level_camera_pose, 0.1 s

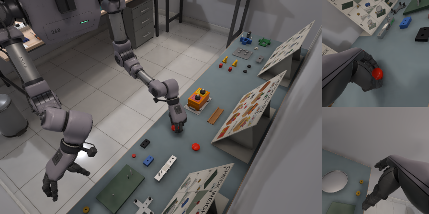R -311 681 298, 6 99 -10, -76 -2 -65, 96, tips 15 -12 123, 26 105 124, 5 106 125, -16 106 122, -40 102 103. L 54 905 699, 0 100 0, -39 0 92, 33, tips 15 -23 124, 23 -70 125, 5 -70 125, -11 -40 65, -27 -38 59. Base. Camera 1720, -2 73 68, 100 2 0
R422670324506599490424498435096t500500500i500500500m500500500r500500500l500500500 L513726425500600500461500592033t500500500i500500500m500500500r500500500l500500500 B500500500

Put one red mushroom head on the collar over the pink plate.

L513725425500600500461500592017t503469489i499515496m500514495r500500497l500500498
